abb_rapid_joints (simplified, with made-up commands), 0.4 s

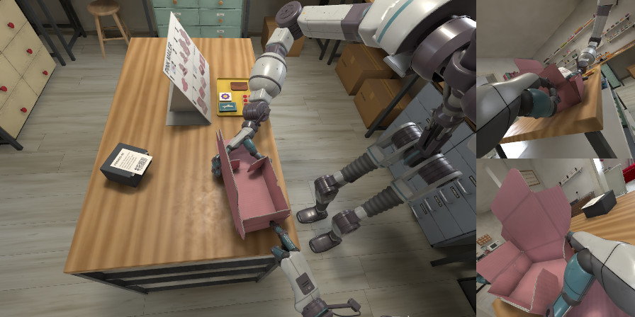R joints 65 66 -78 117 96 5 33, 582 -101 852, -2 91 -41, 100 5 6, 119, tips 19 -45 130, 30 157 132, 6 157 134. L joints 31 52 -21 106 127 -52 -81, 574 183 850, 15 -66 -74, -18 72 -67, 0, tips 44 -96 117, 40 -138 149, 8 -50 80. Torso joints 459. Base. Camera 774 295 1574, -21 -52 -83, -96 29 6
T_ROB_R: MoveAbsJ [65.3,65.8,-78.4,116.9,95.9,4.8,32.5], v10, fine, tool0;
T_ROB_R: g_MoveTo 119.0;
T_ROB_R: Set_thumb [19.0,-44.9,129.6];
T_ROB_R: Set_index [29.7,157.0,131.8];
T_ROB_R: Set_middle [5.7,157.3,133.5];
T_ROB_L: MoveAbsJ [31.3,51.8,-20.8,105.6,127.1,-52.3,-81.2], v10, fine, tool0;
T_ROB_L: g_MoveTo 0.0;
T_ROB_L: Set_thumb [44.3,-95.8,116.7];
T_ROB_L: Set_index [40.1,-137.8,149.0];
T_ROB_L: Set_middle [7.7,-50.0,80.2];
Set_torso [458.6];
Set_base [0.0,0.0,0.0];

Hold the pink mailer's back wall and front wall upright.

T_ROB_R: MoveAbsJ [68.6,65.8,-82.0,116.5,96.2,6.7,32.8], v40, fine, tool0;
T_ROB_R: Set_thumb [21.4,-41.0,132.7];
T_ROB_R: Set_index [29.9,156.4,131.8];
T_ROB_R: Set_middle [5.7,157.1,133.6];
T_ROB_L: MoveAbsJ [33.0,53.1,-23.3,106.2,122.9,-50.9,-79.1], v30, fine, tool0;
T_ROB_L: Set_thumb [45.0,-96.2,117.0];
T_ROB_L: Set_index [36.2,-98.2,156.1];
T_ROB_L: Set_middle [7.7,-50.0,79.8];
Set_torso [456.3];
Set_base [0.1,0.1,0.0];
